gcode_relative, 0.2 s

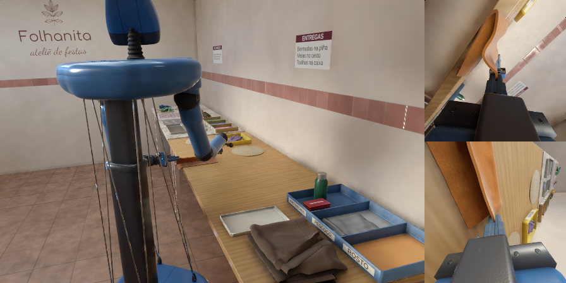R 709 -100 65, 59 47 -66, 51 41 75, 3. L 550 107 60, 62 -78 -6, 43 28 86, 3. Base. Camera -1156 -808 720, 90 35 -28, 35 -94 -4

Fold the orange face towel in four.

T1 G91 G1 X-5.5 Y-4.7 Z-10.1 A0.4 B-0.5 C0.2 S0.6
T2 G91 G1 X-6.2 Y-4.8 Z-9.6 A1.4 B-1.7 C0.2 S0.1
